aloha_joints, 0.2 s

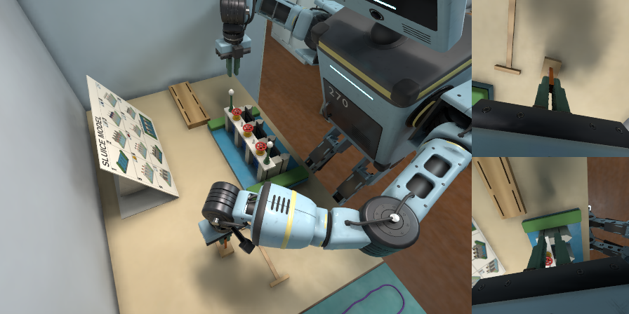R joints 128 75 -85 130 -77 101 -34, 363 -333 235, 1 0 -100, -100 0 -1, 16. L joints 108 21 -86 63 83 -87 -46, 627 160 84, 0 0 -100, 100 3 0, 7. Torso joints 418. Base. Camera 710 382 757, -28 -54 -79, -90 44 1
[1.879, 0.371, -1.508, 1.108, 1.452, -1.520, -0.805, 0.07, 2.237, 1.317, -1.488, 2.275, -1.344, 1.756, -0.588, 0.14, 0.418, 0.000, 0.000, 0.000]

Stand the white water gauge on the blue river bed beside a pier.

[1.879, 0.371, -1.508, 1.109, 1.453, -1.520, -0.805, 0.00, 2.237, 1.317, -1.488, 2.275, -1.344, 1.755, -0.588, 0.14, 0.418, 0.000, 0.000, 0.000]
